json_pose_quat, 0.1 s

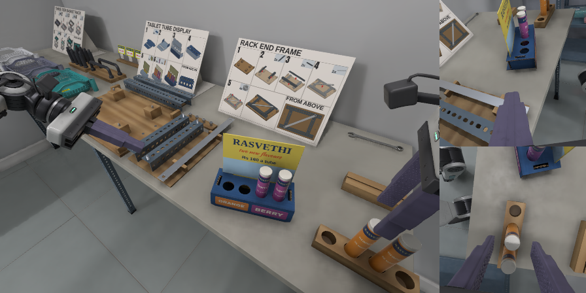R 377 -212 173, 0 1 -100, 93 -37 0, 58. L 471 301 138, 17 -80 -57, -99 -14 -10, 0. Base. Camera 152 18 473, 73 16 -67, 22 -98 0
{"right": {"position": [0.377, -0.212, 0.173], "rotation": [0.002, -0.829, -0.560, -0.002], "gripper": 0.058}, "left": {"position": [0.471, 0.301, 0.138], "rotation": [0.268, 0.653, -0.599, 0.377], "gripper": 0.000}, "base": [0.000, 0.000, 0.000]}

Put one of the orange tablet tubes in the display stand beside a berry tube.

{"right": {"position": [0.378, -0.213, 0.167], "rotation": [-0.002, -0.829, -0.560, 0.000], "gripper": 0.054}, "left": {"position": [0.471, 0.301, 0.139]}}
